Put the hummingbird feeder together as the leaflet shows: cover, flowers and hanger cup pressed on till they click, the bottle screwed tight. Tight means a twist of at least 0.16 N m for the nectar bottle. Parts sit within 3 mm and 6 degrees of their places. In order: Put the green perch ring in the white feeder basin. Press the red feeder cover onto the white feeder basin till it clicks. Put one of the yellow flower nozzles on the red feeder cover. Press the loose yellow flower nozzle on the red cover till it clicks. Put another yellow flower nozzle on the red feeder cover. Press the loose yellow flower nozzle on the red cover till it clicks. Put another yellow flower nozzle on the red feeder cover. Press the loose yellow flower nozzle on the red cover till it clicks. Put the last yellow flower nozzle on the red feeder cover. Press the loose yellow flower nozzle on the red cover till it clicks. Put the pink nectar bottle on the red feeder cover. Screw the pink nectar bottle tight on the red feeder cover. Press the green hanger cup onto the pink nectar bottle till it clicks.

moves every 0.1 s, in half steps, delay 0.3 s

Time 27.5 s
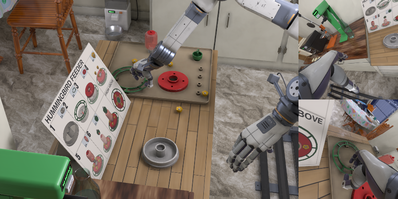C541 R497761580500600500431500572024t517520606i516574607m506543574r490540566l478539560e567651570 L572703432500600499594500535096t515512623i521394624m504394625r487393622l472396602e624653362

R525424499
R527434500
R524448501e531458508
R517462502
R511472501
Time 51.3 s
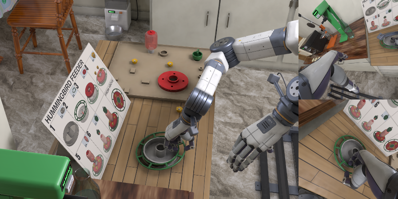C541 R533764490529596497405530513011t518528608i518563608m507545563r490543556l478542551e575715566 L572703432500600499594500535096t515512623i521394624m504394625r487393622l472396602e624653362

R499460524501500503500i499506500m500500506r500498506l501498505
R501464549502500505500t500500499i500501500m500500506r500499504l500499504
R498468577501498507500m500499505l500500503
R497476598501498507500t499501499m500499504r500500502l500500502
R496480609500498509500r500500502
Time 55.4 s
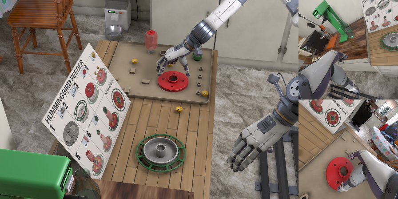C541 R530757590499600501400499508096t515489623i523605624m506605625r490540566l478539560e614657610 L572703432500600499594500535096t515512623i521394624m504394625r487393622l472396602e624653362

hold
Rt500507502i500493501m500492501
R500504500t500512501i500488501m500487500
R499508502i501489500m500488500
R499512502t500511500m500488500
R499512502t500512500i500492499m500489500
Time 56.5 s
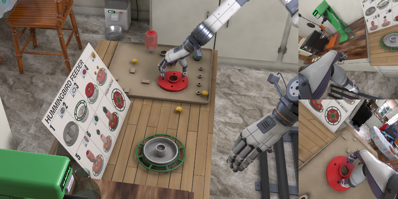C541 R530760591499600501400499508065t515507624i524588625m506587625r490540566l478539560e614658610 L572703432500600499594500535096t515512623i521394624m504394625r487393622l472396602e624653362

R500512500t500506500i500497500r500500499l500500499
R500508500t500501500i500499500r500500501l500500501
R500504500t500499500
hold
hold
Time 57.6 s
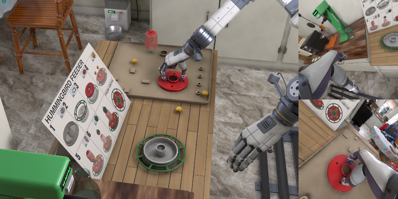C541 R530763591499600501400499508052t515513625i524580625m506579625r490540566l479539560e613661610 L572703432500600499594500535096t515512623i521394624m504394625r487393622l472396602e624653362

Rt500505500i500495500m501500500
Ri500499500
Rt500505500m500501500
Rt500506500
hold
Rt500506500
R497504501t500507500
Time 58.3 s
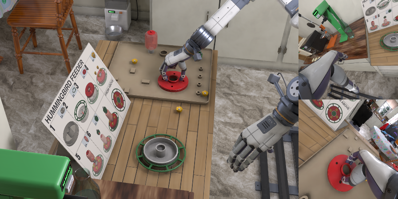C541 R530763591499600501400499508046t515516625i524576626m507577626r490540566l479539560e613661610 L572703432500600499594500535096t515512623i521394624m504394625r487393622l472396602e624653362

hold
Rt500504499
Rt501510498i499495499m500496499r500500499l500500499
Rt501517497i499491499m500492498r500500497l500500497
Rt502523495i499489498m500489497l501500497
R497496501r500500497
R498480499t502523495i499489498r500500497l501501497
R496466489500502500500r500500497
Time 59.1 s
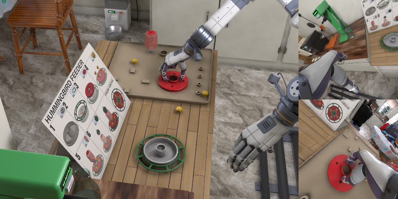C541 R530763591500600501400500508042t515519625i524575626m506576625r490540564l479539558e612661610 L572703432500600499594500535096t515512623i521394624m504394625r487393622l472396602e624653362

R494460466498506499500r500500497l500500498
R491462436498508499500r500500497l500500498
R487468412498508499500
R483476396498510499500r500501497l500501498
R482480394496510498500
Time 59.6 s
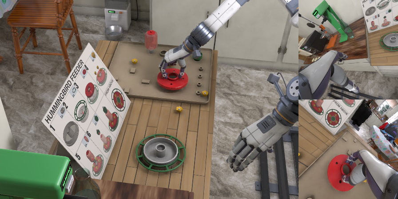C541 R529756586500600500401500511041t515520625i524575626m506575625r490540560l479540554e614658610 L572703432500600499594500535096t515512623i521394624m504394625r487393622l472396602e624653362

R481482391496510498500
R481482391499510497500r499501499l500501499
R481482391499510497500
R483484392496512498500
R483486392496512498500r500502499
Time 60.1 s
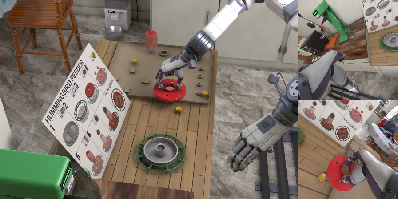C541 R525750559501600498402501519041t515520625i524575626m506575625r490541557l479541552e607670609 L572703432500600499594500535096t515512623i521394624m504394625r487393622l472396602e624653362

R484486390496510498500
R481486391498510499500
R480490390498510499500t501519496i499490498m500492498e429564417
R481494391498510499500t501516497i499492499m500494499e431552409
R481496391496510498500t501517496m500493498
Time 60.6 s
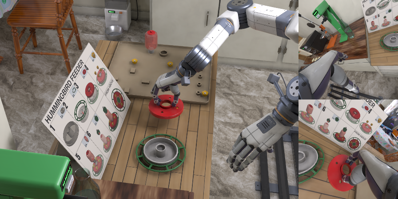C541 R521746533502600495404504528041t515520625i524575626m506575625r490543556l478542551e591692597 L572703432500600499594500535096t515512623i521394624m504394625r487393622l472396602e623653362

R483500396496510498500t501516497
R487508412498510499500
R490516433500508500500i499491498
R494528457
R497534479498502499500
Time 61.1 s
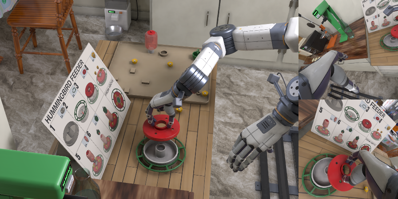C541 R515745502503600492408506538041t515520625i524575626m506576625r490543556l478542551e574706574 L572703432500600499594500535096t515512623i521394624m504394625r487393622l472396602e624653362

R499532493
R501520498
R501510498499500502500
R500502500
hold
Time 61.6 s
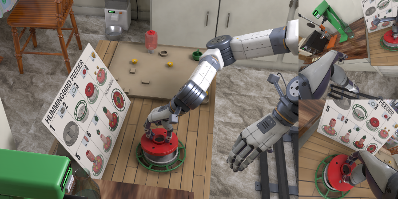C541 R514752494504600492409507541041t515519625i524575625m506576625r490543556l478542551e571711563 L572703433500600499594500535096t515512623i521394624m504394625r487393622l472396602e624653362

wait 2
R500502500
R501506498496502498500
R501510498495502497500
R501510498493502497500
R501512498493502497500
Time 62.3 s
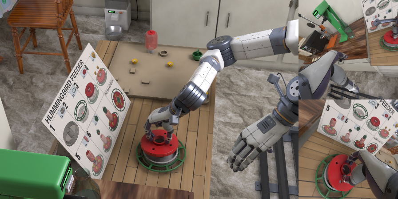C541 R514753494503600492409506541041t515519625i524575625m506576625r490543556l478542551e571712563 L572703432500600499594500535096t515512623i521394624m504394625r487393622l472396602e624653362

R501512498
R501512498
R503508495e498498499
R504504491
R503500490
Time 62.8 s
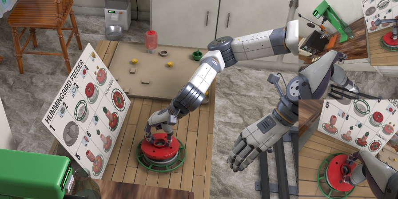C541 R514756493505599486410511542041t515519625i524575625m506576625r490543556l478542551e572713564 L572703432500600499594500535096t515512623i521394624m504394625r487393622l472396602e624653362

R503500488507500503500
R504502487519500507500t502516497
R506504487522500509500
R503506490519500507500
R503510495512500503500t502517497
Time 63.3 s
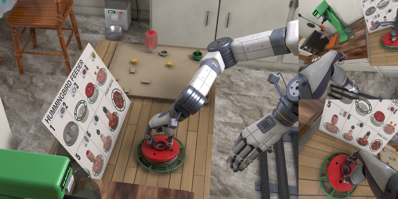C541 R515757491504599488410509542041t515519625i524575625m506576625r490543556l478542551e571713562 L572703433500600499594500535096t515512623i521394624m504394625r487393622l472396602e624653362

R501512498
R502514501
R500512500t502516497
R500512500
R500514500t502519496i498490498m500492498
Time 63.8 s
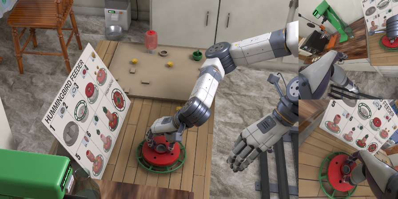C541 R516759490500600502410499543041t515519625i524575625m506576625r490543556l478542551e570715556 L572703432500600499594500535096t515512623i521394624m504394625r487393622l472396602e624653362

R498502499t503521495i498489498m500491498
Rt503522495i499488498m500490498
Ri499488498
hold
R500502500
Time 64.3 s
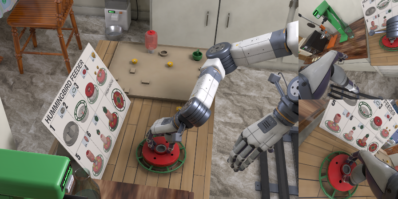C541 R516760490500600501410500543041t515520625i524575625m506576625r490543556l478542551e570715556 L572703432500600499594500535096t515512623i521394624m504394625r487393622l472396602e624653362

hold
Rt502520496i499490498m500491498
R501500498t501509498i499495499m500496499
R501498498t500499500i500501500m500501500
R500496500t500497500i500502500m500502500
Rt500496500i500504500m500504500
R500484500t500492500i500508500m500508500r500499502l500499502
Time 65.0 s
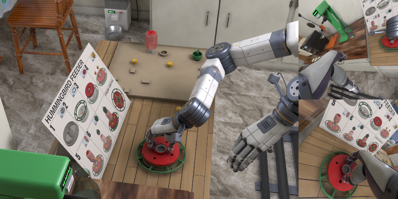C541 R516760490500600501410499543041t515520625i524575625m506576625r490543556l478542551e570715556 L572703432500600499594500535096t515512623i521394624m504394625r487393622l472396602e624653362

R501468503i500506500m500505500r500498506l500499503
R503462521t500496500i500503500r500499504l501497504
R504466546r500497504l501499505
R507472577r500498504
R510478600l500500503
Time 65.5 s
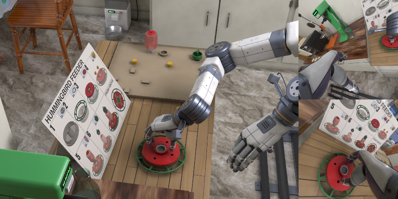C541 R516755490500600501410499543058t515511625i524583625m506583625r490541560l478540554e569714556 L572703432500600499594500535096t515512623i521394624m504394625r487393622l472396602e624653362

R511486612e541460600
R512490614r500501502l500500501
R512492614l500500501
R511494612
R510496613
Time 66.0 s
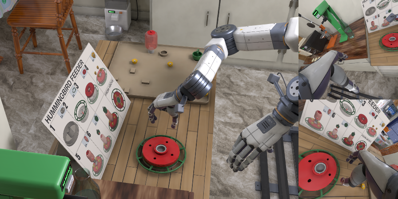C541 R518749514500600501410499543058t515510625i524583625m506583625r490539564l478539559e576707575 L572703433500600499594500535096t515512623i521394624m504394625r487393622l472396602e624653362

R512498614500498500500
R513498615
R512498614
R511498616
R511498616
